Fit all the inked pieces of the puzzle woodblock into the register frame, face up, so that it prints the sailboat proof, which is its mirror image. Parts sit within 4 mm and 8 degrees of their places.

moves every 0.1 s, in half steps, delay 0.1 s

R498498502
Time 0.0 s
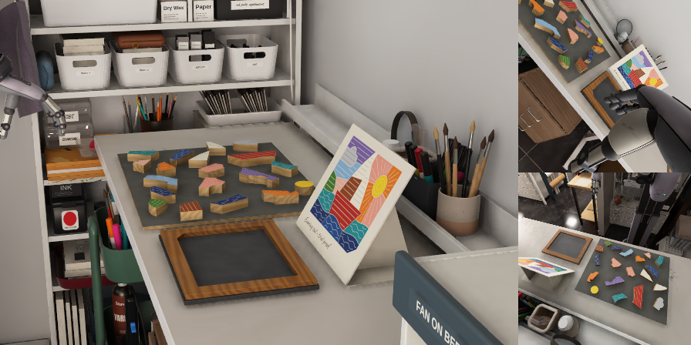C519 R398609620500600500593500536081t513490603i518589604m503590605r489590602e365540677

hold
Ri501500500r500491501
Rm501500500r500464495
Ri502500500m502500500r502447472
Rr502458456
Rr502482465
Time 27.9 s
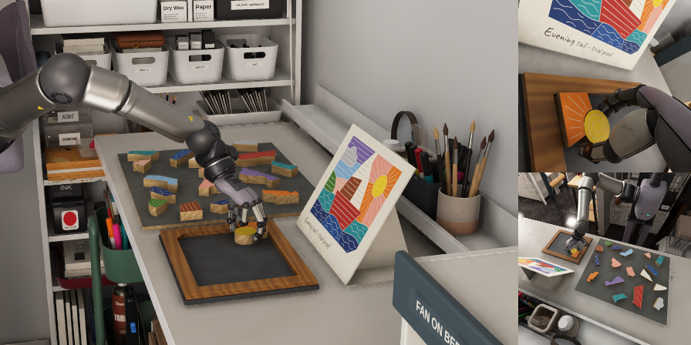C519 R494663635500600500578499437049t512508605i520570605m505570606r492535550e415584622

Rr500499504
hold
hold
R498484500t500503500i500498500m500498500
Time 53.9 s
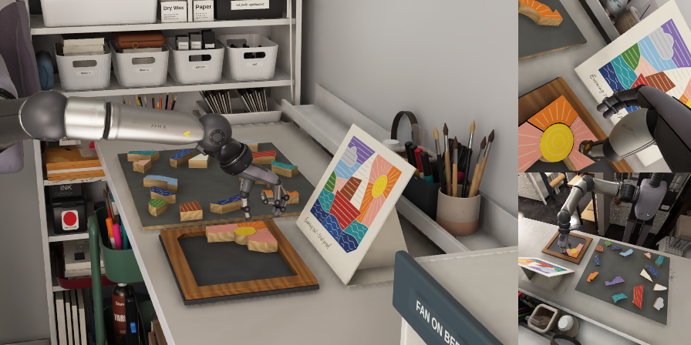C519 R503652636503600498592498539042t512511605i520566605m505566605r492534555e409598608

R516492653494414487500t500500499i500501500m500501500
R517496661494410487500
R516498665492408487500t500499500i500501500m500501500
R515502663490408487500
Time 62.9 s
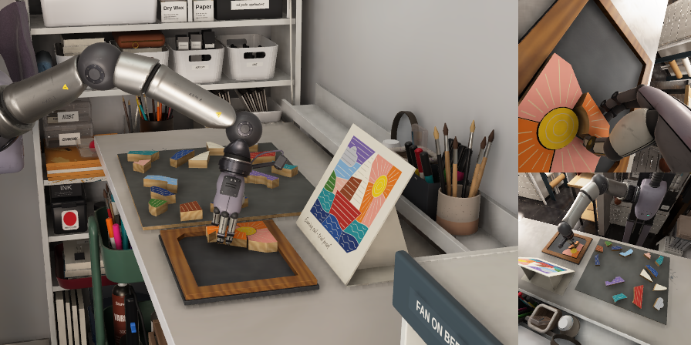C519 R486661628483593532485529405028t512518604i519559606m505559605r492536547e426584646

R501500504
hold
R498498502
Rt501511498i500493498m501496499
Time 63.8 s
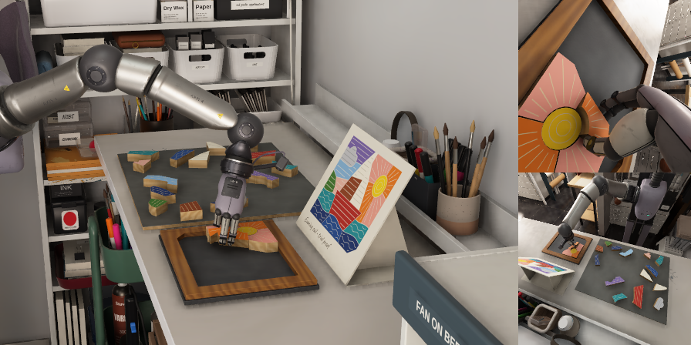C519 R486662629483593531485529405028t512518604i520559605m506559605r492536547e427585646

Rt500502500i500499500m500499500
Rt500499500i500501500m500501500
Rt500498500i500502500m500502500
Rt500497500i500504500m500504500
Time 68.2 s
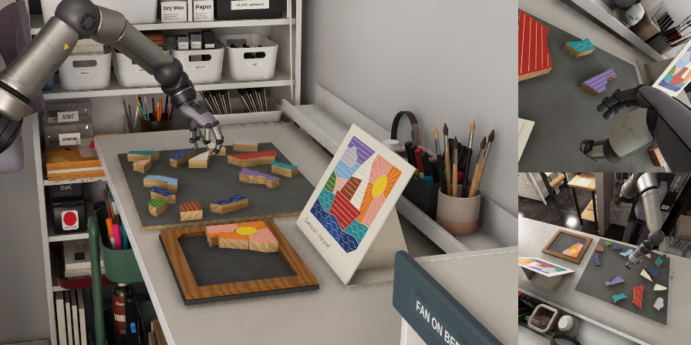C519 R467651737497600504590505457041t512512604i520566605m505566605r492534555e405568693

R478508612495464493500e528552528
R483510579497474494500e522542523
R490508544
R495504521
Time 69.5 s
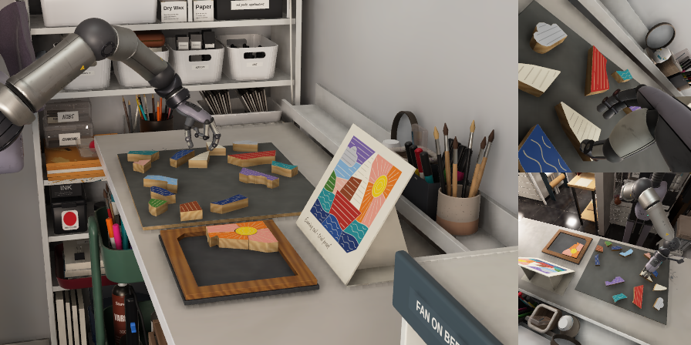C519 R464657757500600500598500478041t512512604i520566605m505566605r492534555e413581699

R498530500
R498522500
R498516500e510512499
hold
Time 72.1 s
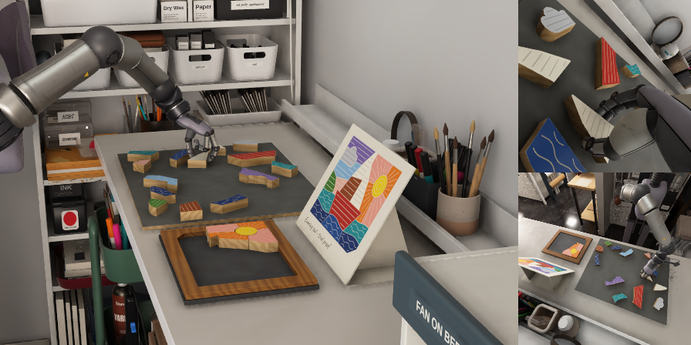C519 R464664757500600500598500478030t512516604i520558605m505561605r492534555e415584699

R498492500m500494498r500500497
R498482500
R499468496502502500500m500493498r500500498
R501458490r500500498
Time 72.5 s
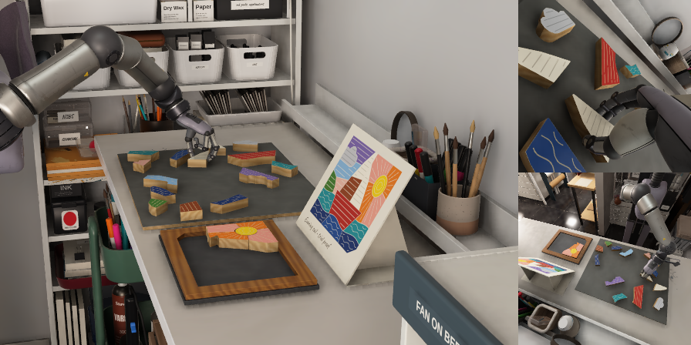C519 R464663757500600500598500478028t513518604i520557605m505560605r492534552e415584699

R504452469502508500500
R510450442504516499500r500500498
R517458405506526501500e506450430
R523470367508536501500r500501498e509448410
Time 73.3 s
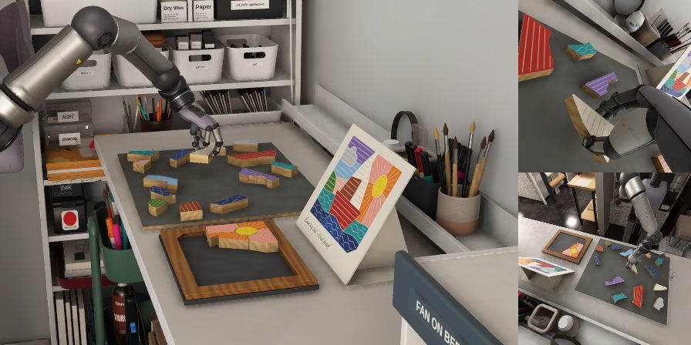C519 R469653730501600506589502454028t513518604i520557605m505560605r492535548e416571680

R531498324509546505500e499482391
R530498326509548505500e496490389
R530500326511548505500
R530500326511548507500
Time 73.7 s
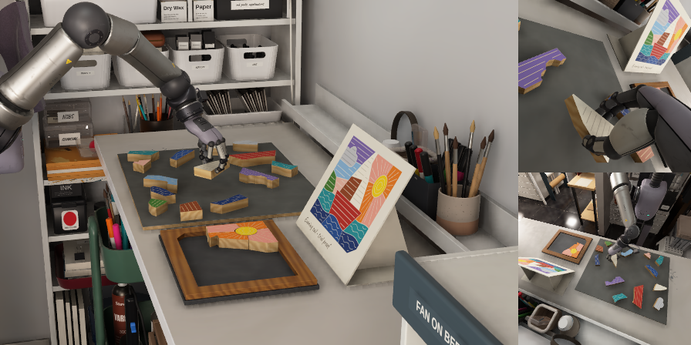C519 R475652701501599512574508433028t513518604i520557605m505560605r492536547e416567662

R530500326511546507500e489510396
R530500326509546507500e488518399
R530500326509546509500e488526403
R532500326509546509500e489532411
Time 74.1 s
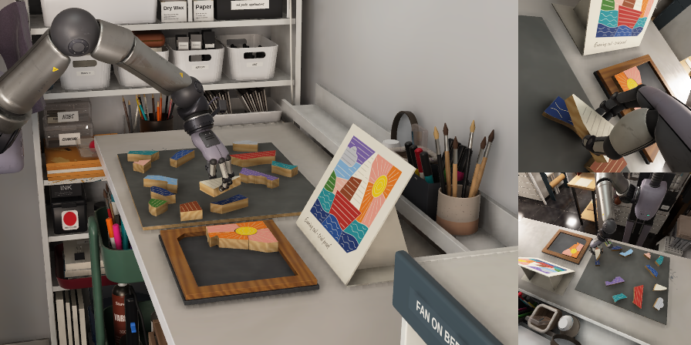C519 R480652673502598519554515417028t513518604i520557605m505560605r492536547e414568644

R532500326509546509500e492536418
R532500326510546511500e496542428
R529502334510544511500e500544441
R527504349509540509500e506546455
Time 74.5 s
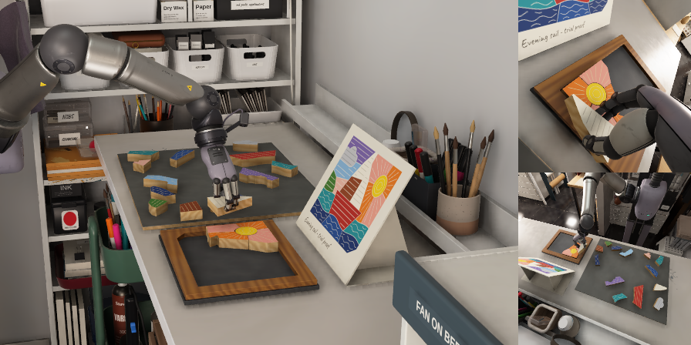C519 R486652645502597524530522407028t513518604i520557605m505560605r492536547e413574630

R521506376507532507500e509542466
R513510407505524505500
R508510440503516504500
hold
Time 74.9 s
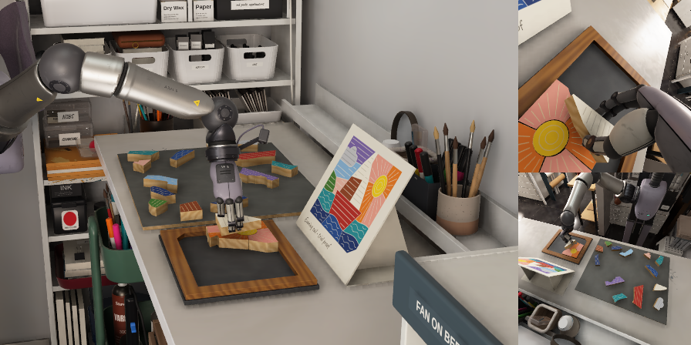C519 R490654623502596529510528405028t513518604i520557605m505560605r492536547e414581624

hold
R500498498
hold
hold
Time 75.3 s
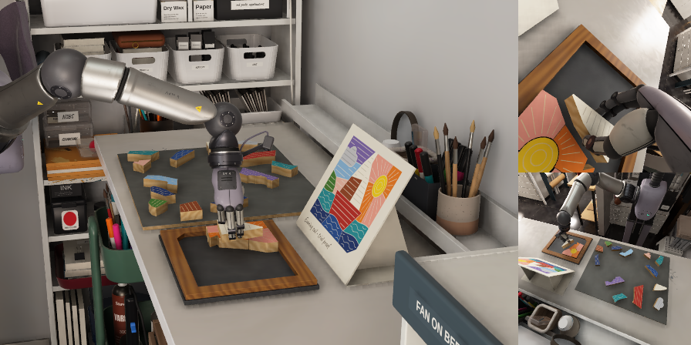C519 R490655619502596529506529404028t513518604i520557605m505560605r492536547e415582623

hold
hold
hold
R499496504
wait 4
R500504500500498500500t499511498i500496499m499494499
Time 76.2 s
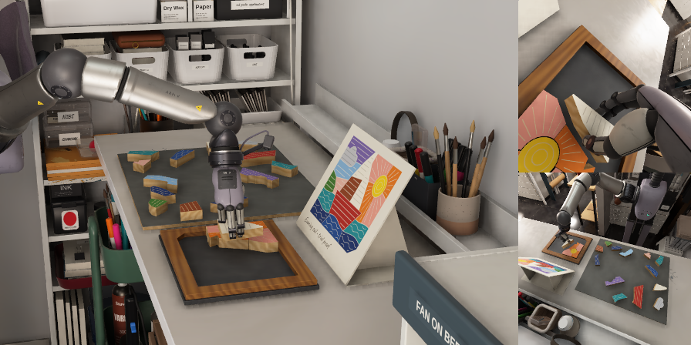C519 R490654619502596529506529404028t513518604i520557605m505560605r492536547e415582624

R500510498
R500516498
R498516500500498500500
R498516500
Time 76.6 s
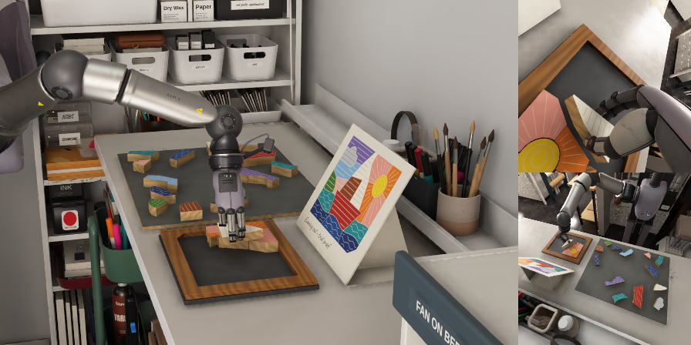C519 R491656619502596529507529405028t512518604i520557605m505560606r492536547e415583623

R498516502
R498516502
R498516502
R498516502
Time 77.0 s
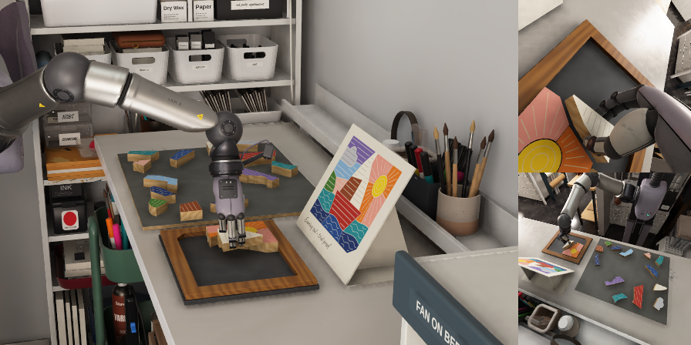C519 R491659619502596529507529405028t511518604i520557605m505560606r492536547e416584624

R498514500t502511498m500493498
R498510502
R499506504
hold
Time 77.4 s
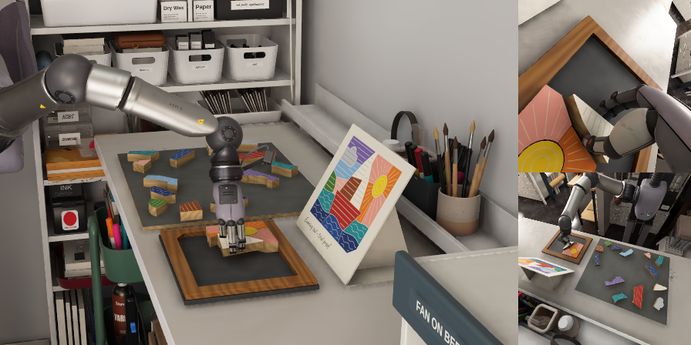C519 R491662619502596529507529405028t513518604i520557605m505560606r492536547e417585624

R499500506
hold
hold
hold
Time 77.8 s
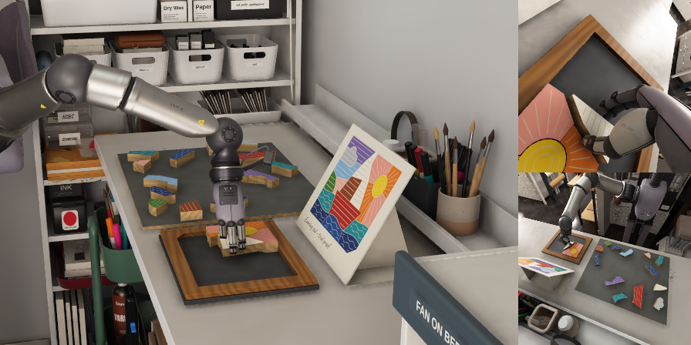C519 R491662619502596529507529405028t513518605i520557605m505560606r492536547e417585624

Rt500508498i500497499m500495498
Rt500503500i500499500m500498500
Rt500499500i500501500m500501500
Rt500498500i500502500m500502500
Rt500497500i500504500m500504500
R498498500t500496500i500505500m500504500
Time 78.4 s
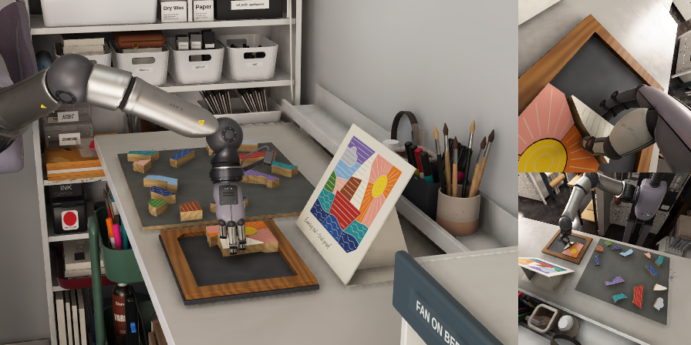C519 R491662619502596529507529405031t513516605i520559605m505561606r492536547e417585624

Rt500498500i500505500r500499502
Rr500499504
R498498502r500498505
R499496506r500499505
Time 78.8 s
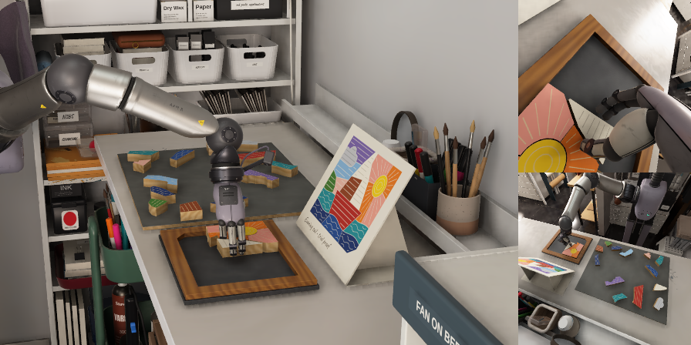C519 R491662619502596529507529405039t512513605i520564605m505565606r492535549e417585624

R497496508r500500504
R497496510
R497496510
Rr500500501
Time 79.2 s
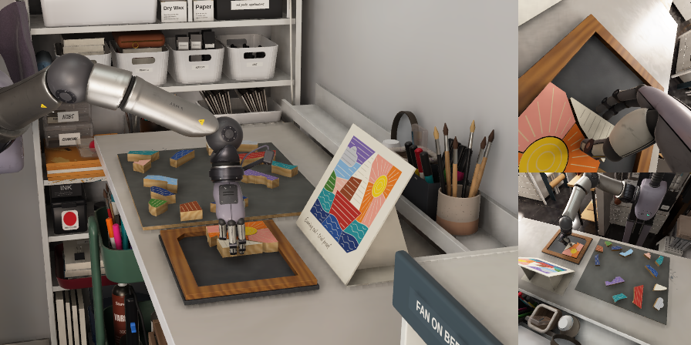C519 R491662620502596529507529405039t512513605i520565605m505565606r492534555e417585624

Rm501500499
R498494502
R498492500
hold
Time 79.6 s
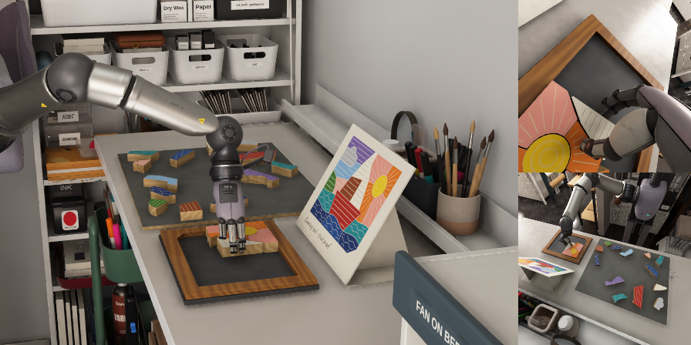C519 R491662621502596529507529405039t512513605i520565605m505565605r492534556e417584625

hold
hold
R498498500
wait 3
R498482502t500496500i499505500m500504500
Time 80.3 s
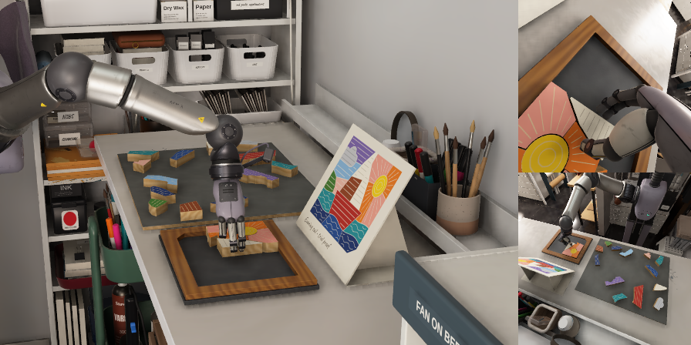C519 R491661621502596529507529405039t512513605i520565605m506565605r492534556e417584625

R498466502t500494500i499507500m500506500
R497454505498504500500i500506500
R492452511498508502500e493486505
R484456529495522507500e499482518
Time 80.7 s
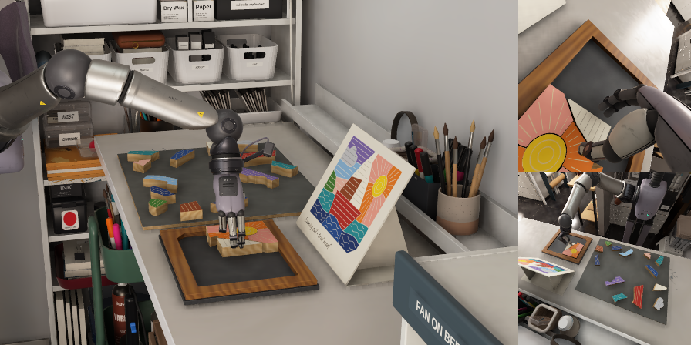C519 R490657621502596529507529405049t512508605i520571605m506570605r492534556e416583625

R475464548493536511500
R462476572488556516500
R450488590486570518500
R444494603484580518500
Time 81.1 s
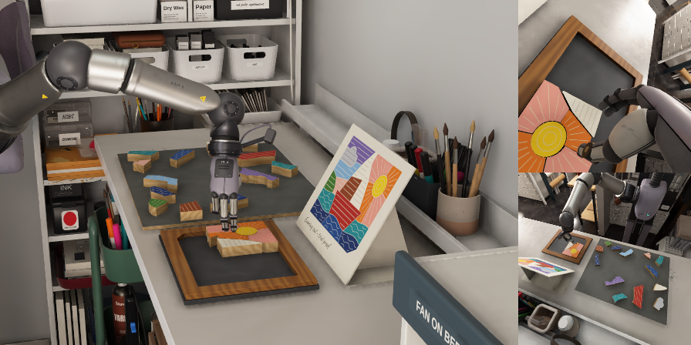C519 R487651627502597526489526404051t512507605i520572605m506571605r492534556e417579630

R442496605482586519500e531498576
R441498607482588519500e528504571
R441498607484588516500e523502576
R439498608484588514500e517494589
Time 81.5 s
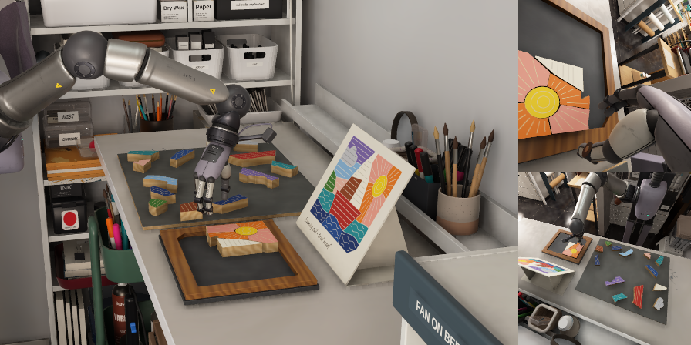C519 R479651643502599516445514418051t512507605i520572605m506571605r492534556e421577642

R441498607483588510500e508488598
R446500601483582508500e500488601
R450506590485574506500e494490612
R461510568488558504500e491496606
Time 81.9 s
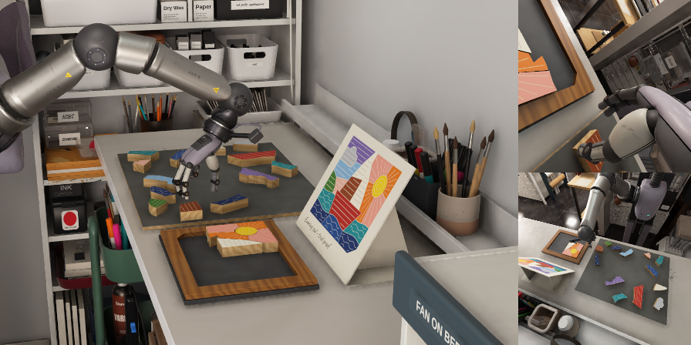C519 R469651660501600506412503453051t512507605i520572605m506571605r492534556e423576657

R475510548494542501500e490500588
R486506528e494502555
hold
R497502505500504500500
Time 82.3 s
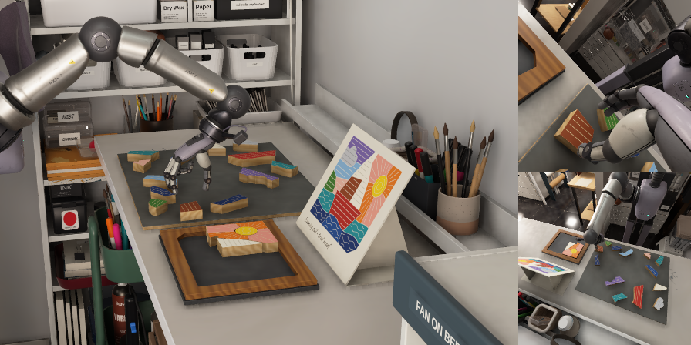C519 R464653669500600500402500478051t512507605i520572605m506571605r492534556e422575672

R496500503
hold
hold
R498516500e503508510
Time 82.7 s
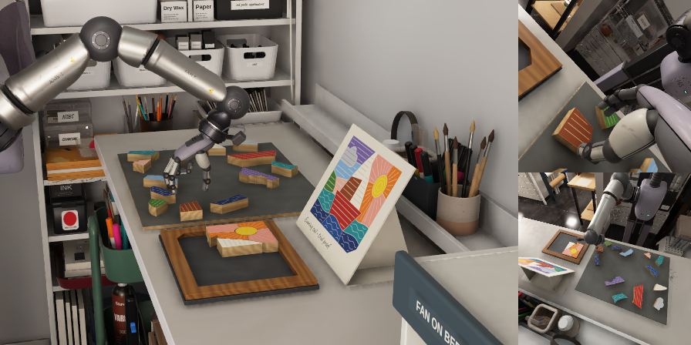C519 R464653669500600500402500480051t512507605i520572605m506571605r492534556e422575673

R498534500e507518521
R498544500e510526531
R498542502e509526533
R498536502e508524529
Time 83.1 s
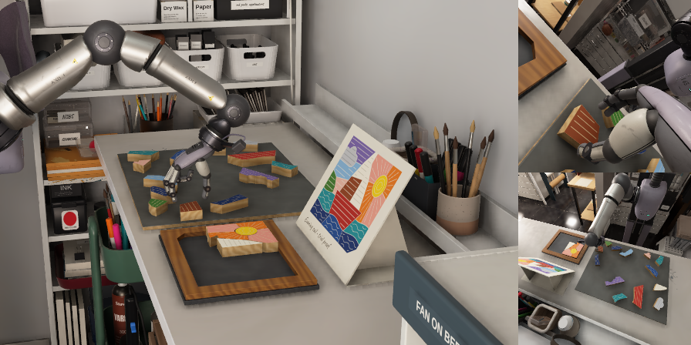C519 R464658669500600500402500480051t512507605i520572605m506571605r492534556e423578676

R496530503e505520523
R498522500e503516518
R498516500e502514516
hold
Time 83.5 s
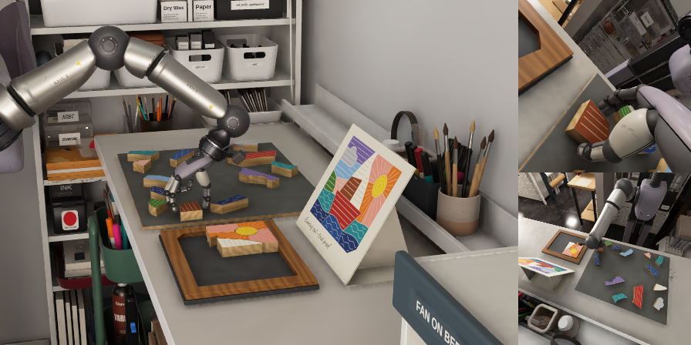C519 R464663669500600500402500480051t512507605i520572605m506571605r492534556e424581680

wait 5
R496498501
hold
hold
hold
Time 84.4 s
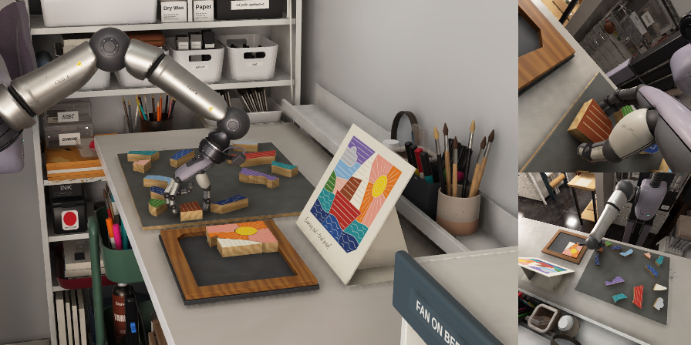C519 R464664669500600500402500480051t512507605i520572605m506571605r492534556e424582681

Rt500505500i500496500m500496500
Ri500495500m500495500
Rt500505500i500495500
Rt500504500i500495500m500495500
Rt500504500i500495500m500496500
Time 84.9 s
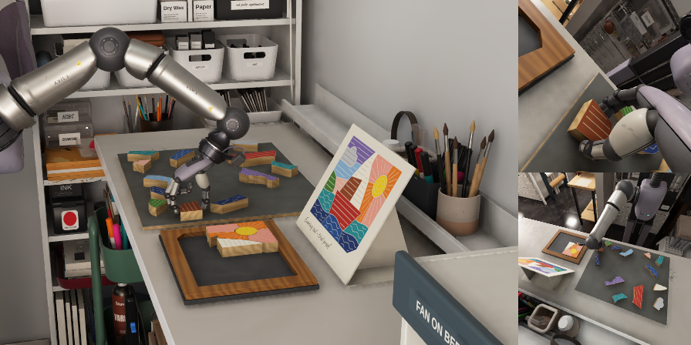C519 R464664669500600500402500480042t512512605i520567605m506567605r492534556e424582681

Rt500499500i499500500m500496500
Rt500503500i500499500m499500500
Rt501509499i500497500m500498500r500500498
Rt501514498i500494499m500496499
Rt501512498r500500497
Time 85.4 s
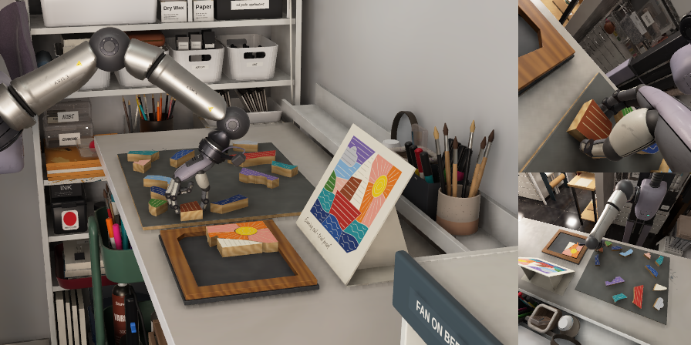C519 R464664669500600500402500480039t512513605i520565606m505564605r492534555e424582681

Rt501512498i499492499m500494499
R498488500r500500498
R498474500r500500498e492492511
R502462500500496500500i499493499r500500498e488492518
R510454501500490500500
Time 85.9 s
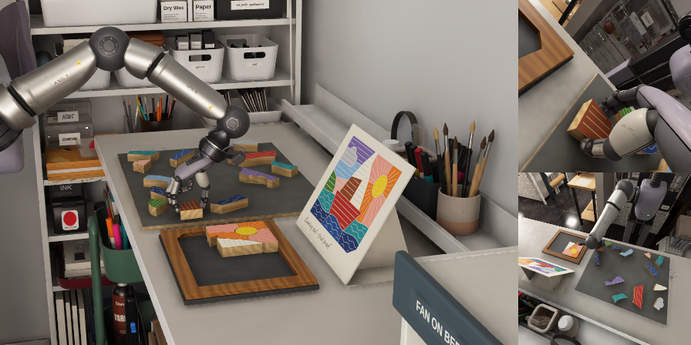C519 R464663669500600500402500480038t513514604i520564605m506564605r492534551e423582681

R530450498500474500500r500500498
R553452492500456498500
R576464483500434498500
R594476476500416500500r500501498
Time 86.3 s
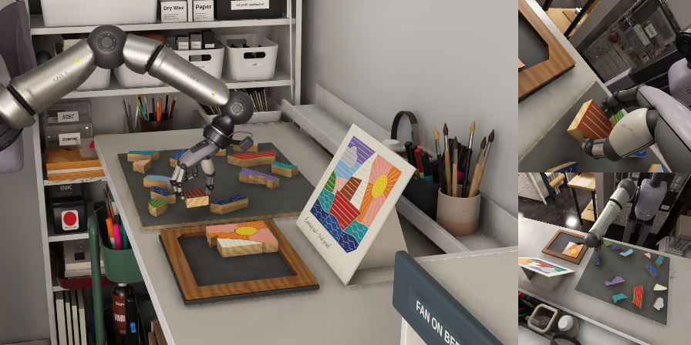C519 R468655668500600501405500468038t513514604i520565605m506564605r492534549e423582683

R597488472498404500500
R596494466498400500500
R587496461498398498500
R579496456500396498500r499501499
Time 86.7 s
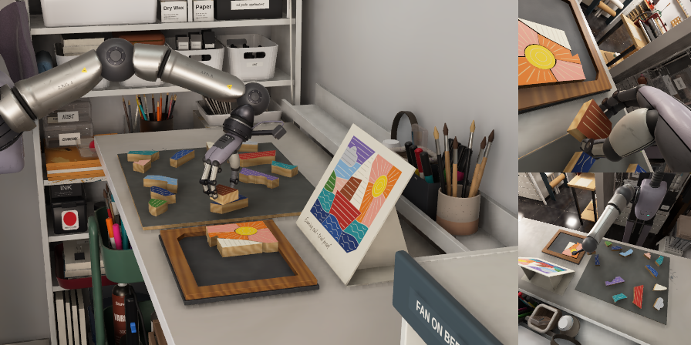C519 R484653664499600501432500427038t513514604i520565605m506564605r492535547e427588682

R568496452500396498500
R559496447500396498500
R548496443498396498500
R540496438498396498500
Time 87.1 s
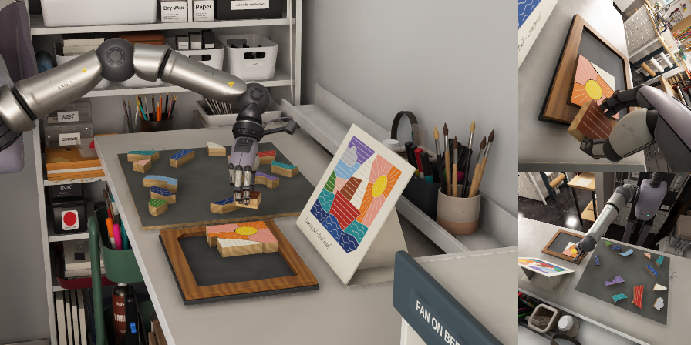C519 R496653656499600501482501402038t513514604i520565605m506564605r491536546e427587680

R529498433500396498500
R518498431500396498500e474436429
R508498426500394498500
R499498423500394498500
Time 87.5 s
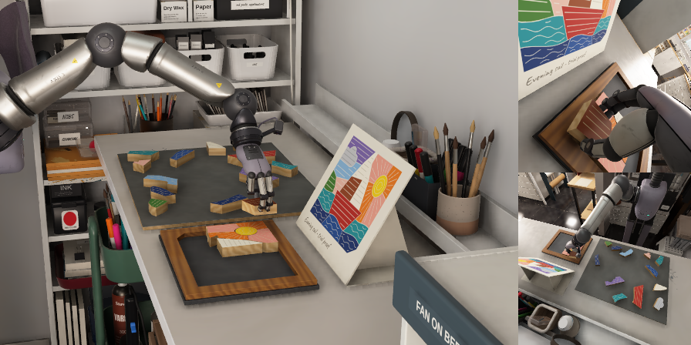C519 R502652645499600500539500408038t513514604i520565605m506564605r491536546e423578674

R488498419500396500500
R480500414502396500500
R469504409502396500500
R462508404502398498500
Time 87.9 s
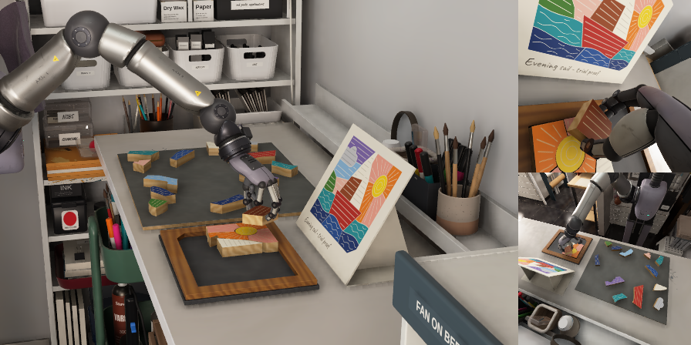C519 R501652631499600500583501444038t513514604i520565605m506564605r491536546e418570652

R457512409499406496500
R456514419499416496500
R463516439500434498500
R472516458500452500500
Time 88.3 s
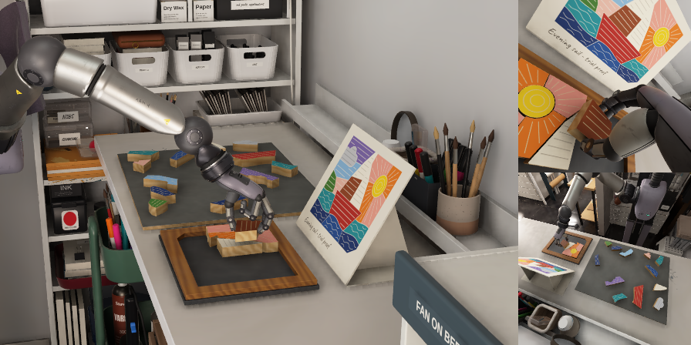C519 R495654616500600500600500494038t513514604i520565605m506564605r491536546e404578616

R483514478500472500500
hold
R496502499
hold
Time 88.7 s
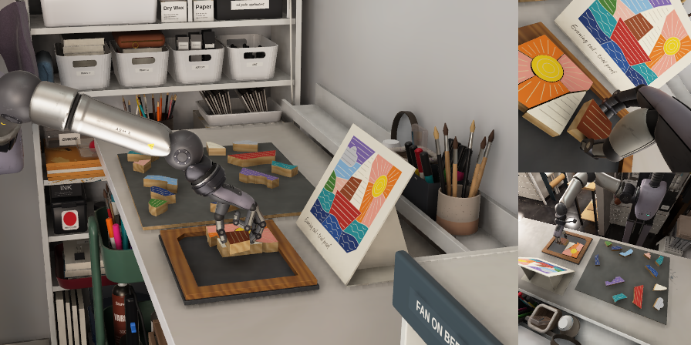C519 R492656610500600500599500515038t513514604i520565605m506564605r491536546e398589605

R498498500
hold
R500500500498500500500t500512498m499494498
R500506502
R500510502496498499500
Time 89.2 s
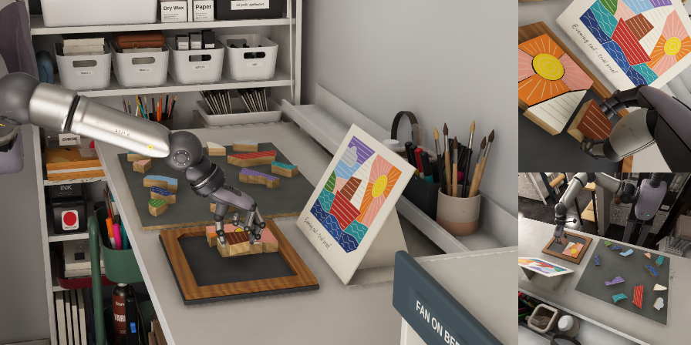C519 R491656610500600500599500516038t512514604i520565605m505564605r491536546e398589605

R500514502
R498516500
R498516500500500500500
R498516502
